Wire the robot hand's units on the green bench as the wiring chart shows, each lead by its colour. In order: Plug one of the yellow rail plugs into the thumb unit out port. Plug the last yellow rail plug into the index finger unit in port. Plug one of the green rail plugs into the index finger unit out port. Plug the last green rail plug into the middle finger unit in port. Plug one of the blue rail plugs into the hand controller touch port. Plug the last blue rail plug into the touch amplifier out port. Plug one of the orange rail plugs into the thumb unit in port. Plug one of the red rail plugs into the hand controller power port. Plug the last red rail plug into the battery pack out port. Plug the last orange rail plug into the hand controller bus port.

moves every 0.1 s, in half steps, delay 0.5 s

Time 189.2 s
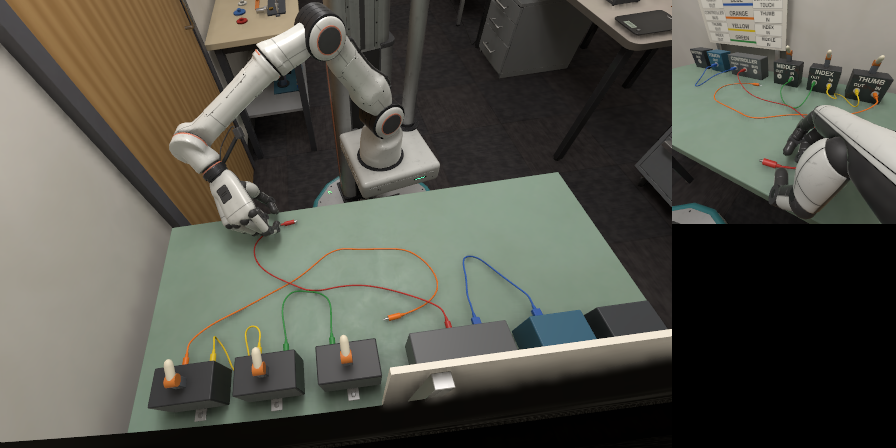C556 R442681378552585512523500403012t524543655i525591657m509562605r486557594l470555585e482591449

R504500499
hold
R503498500
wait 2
R513504503
R523510502
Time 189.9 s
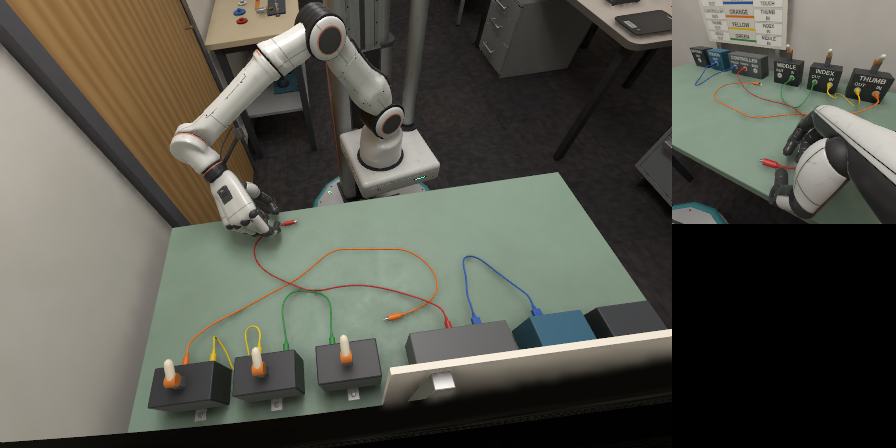C556 R442681378552585512523500403012t524543655i525591657m509562605r486557594l470555585e482591449

R525514502
R521518503
R513518503
R506516501
R503510500
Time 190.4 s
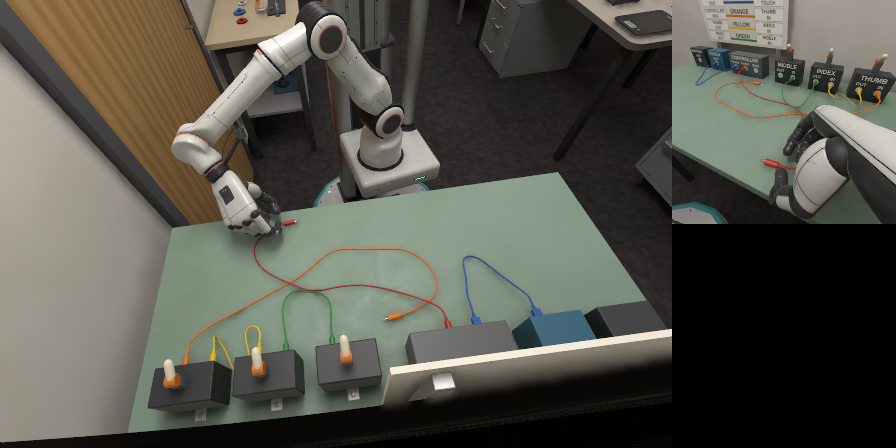C556 R445682378552585512523500403012t524543655i525591657m509562605r486557594l470555585e483591449

hold
R501498502500502503500
hold
R501498502500500500500
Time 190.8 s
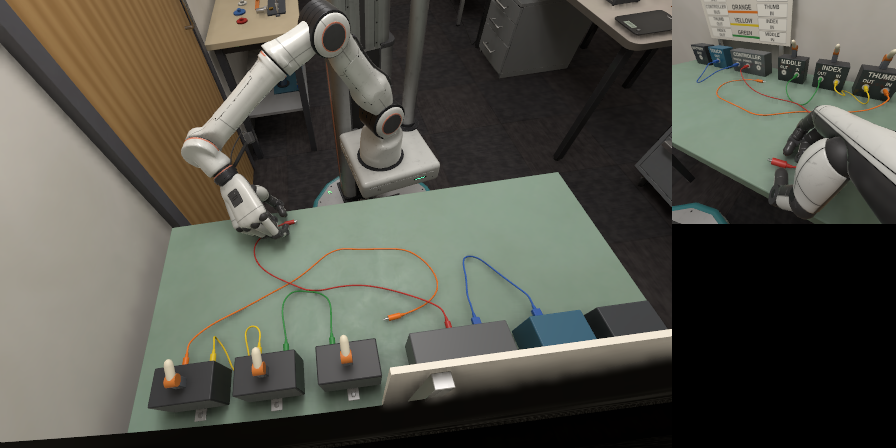C556 R447686378552585512523500403012t524543655i525591657m509562605r486557594l470555585e484590449

hold
hold
hold
hold
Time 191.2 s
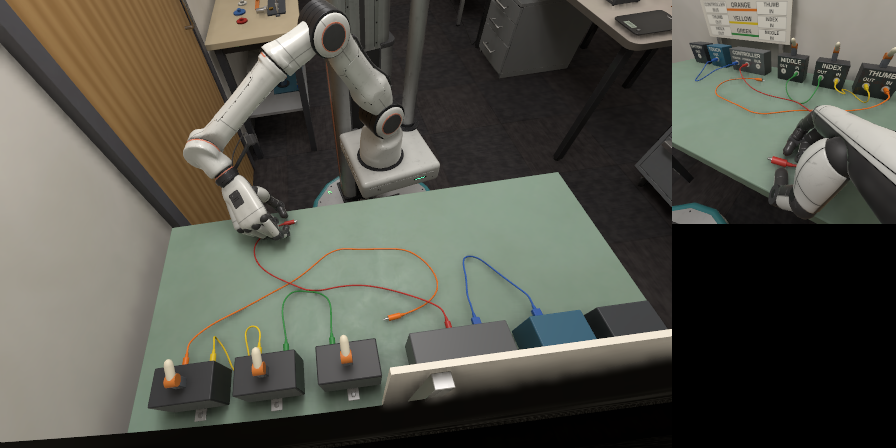C556 R447687379551585512522500402012t524543655i525591657m509562605r486557594l470555585e484590449

R502502499
hold
Rt500503500i500497500
R501500502t500505500i500495500
Ri500495500
Rt500503500i501494500
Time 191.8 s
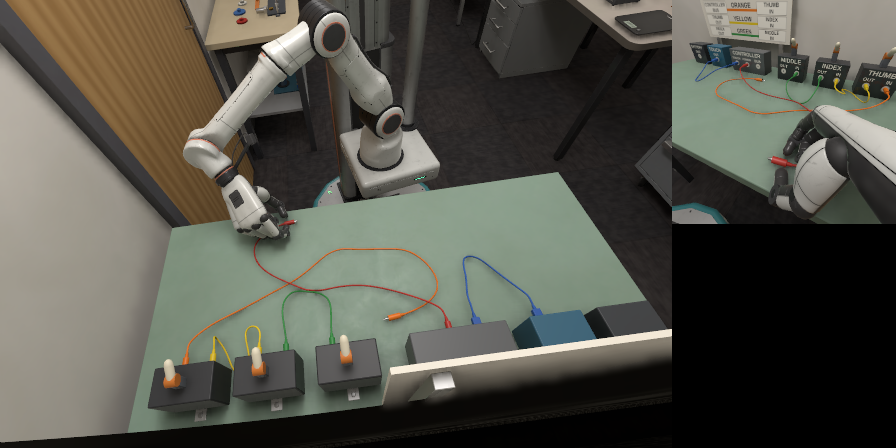C556 R447687379552585512523500403012t524543655i525591657m509562605r486557594l470555585e484590449

Rt500502500i501494500
Rt500502500i501494500
Rt500503500i500494500
Rt500504500i500494500
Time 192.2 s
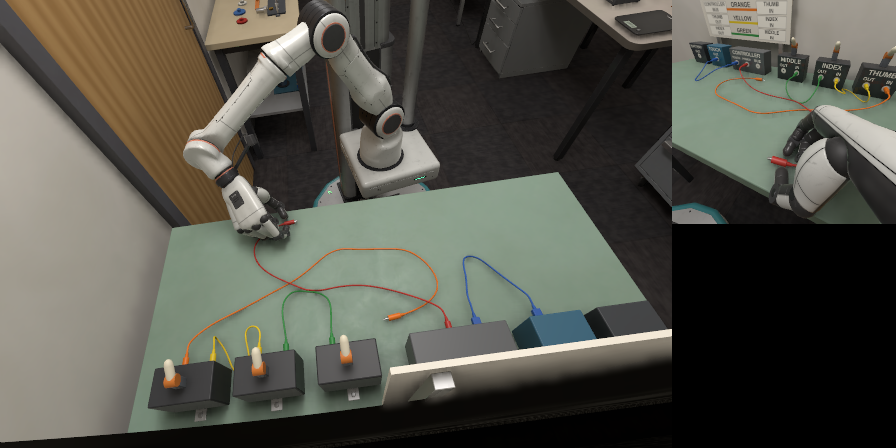C556 R447687378552585512523500403007t524546655i525588657m509562605r486557594l470555585e484590449

Rt500504499i500494499
Rt500500499i500498498
Rt501502498i501496497m500500499r500500498l500501499
Rt501505497i501494496m500500496r500500496l501500496
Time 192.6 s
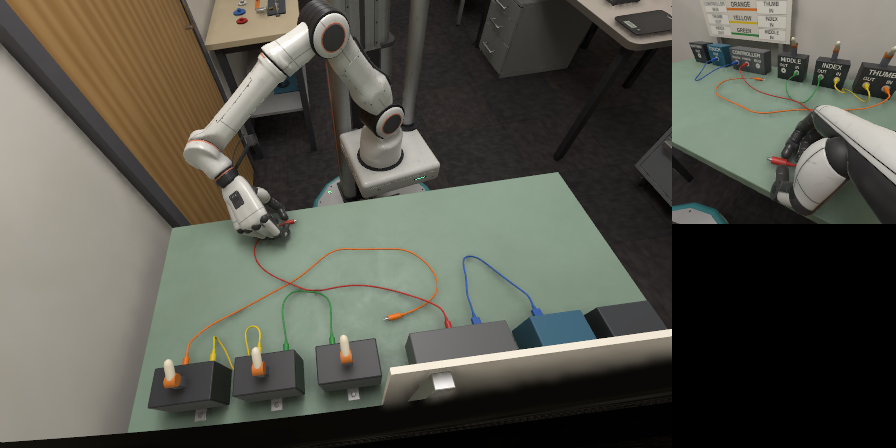C556 R447687378552585512523500403001t524549655i526581657m509562605r486557594l470555585e484590449

R501500502t501507497i501493497m500500495r500500496l501501496
R501502502m500500495r500500496l501501496
Rt500506498i501495498m500500495r500500496l501501496
R503502500t500504499i500497499m500500496r500500496
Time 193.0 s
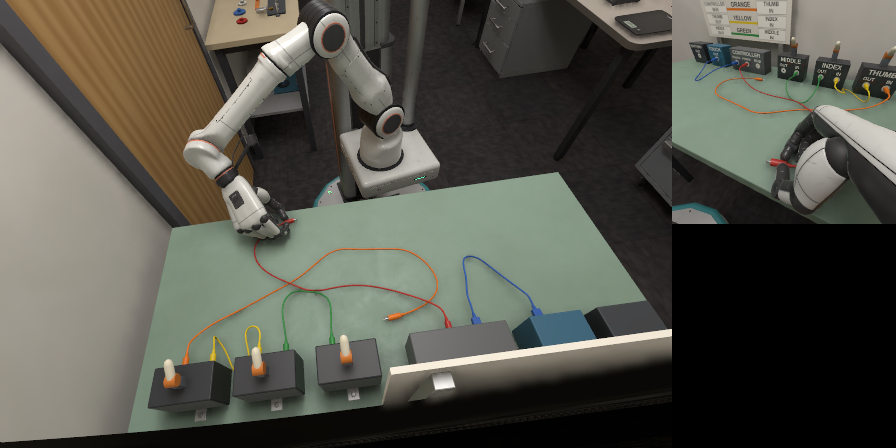C556 R447687378552585512523500403000t524550655i526578657m509561605r486557594l470555585e484590449

Rt500504498m500500496r500501496l500501497
Rt501505498i501496498m500500496r499501496l500501497
Rt501506498i501495498m500500496r499501496l500501497
Rt500507497i501494497m500501496r499501496l500501497
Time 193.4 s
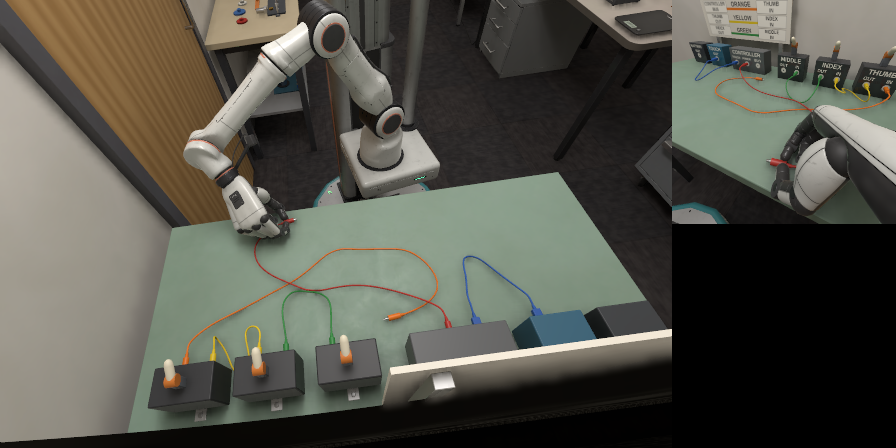C556 R447688379552585512523500403000t525551654i526577657m509562599r486557589l470556580e484590449

Rm500501497
Rt500508497i501493497m500502498r500502498l500501498
Rt501508497m500501498r500502498
R503496500m500501499
